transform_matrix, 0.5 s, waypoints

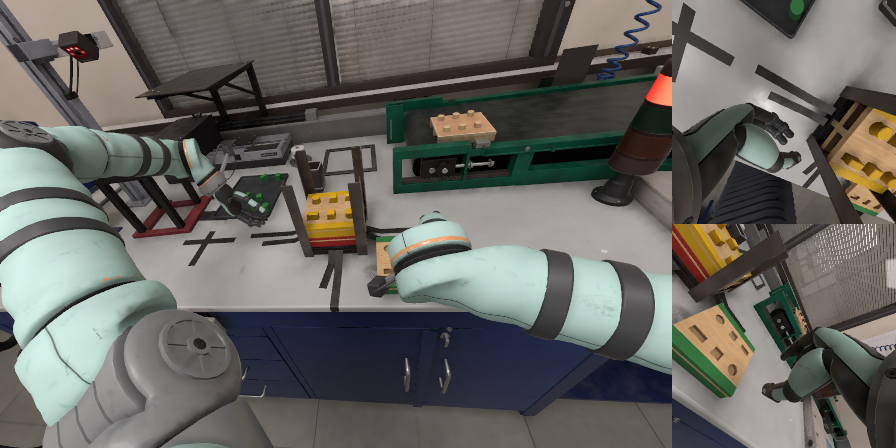R 468 192 153, 41 -8 -91, 76 58 29, 26, tips 13 13 104, 13 66 105, 5 36 62. L 349 586 121, 43 -81 -41, 19 -36 91, 20, tips 13 -24 104, 21 -56 105, 6 -56 105. Base. Head 46 33. Camera 168 67 499, 46 60 -65, 70 -70 -15
right matrix: -0.508 0.758 0.410 0.468 0.808 0.584 -0.080 0.192 -0.300 0.291 -0.909 0.153; gripper: 0.026; thumb: 0.013 0.013 0.104; index: 0.013 0.066 0.105; middle: 0.005 0.036 0.062
left matrix: 0.881 0.195 0.431 0.349 0.473 -0.356 -0.806 0.586 -0.004 0.914 -0.406 0.121; gripper: 0.020; thumb: 0.013 -0.024 0.104; index: 0.021 -0.056 0.105; middle: 0.006 -0.056 0.105
base: 0.000 0.000 0.000
head: 0.796 0.569

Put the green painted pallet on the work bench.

right matrix: -0.494 0.722 0.484 0.464 0.795 0.600 -0.084 0.236 -0.352 0.343 -0.871 0.065; thumb: 0.013 0.012 0.104; index: 0.013 0.067 0.105; middle: 0.005 0.037 0.062
left matrix: 0.883 0.197 0.425 0.348 0.469 -0.355 -0.809 0.587 -0.008 0.914 -0.406 0.121; gripper: 0.021; thumb: 0.013 -0.023 0.104
head: 0.793 0.569
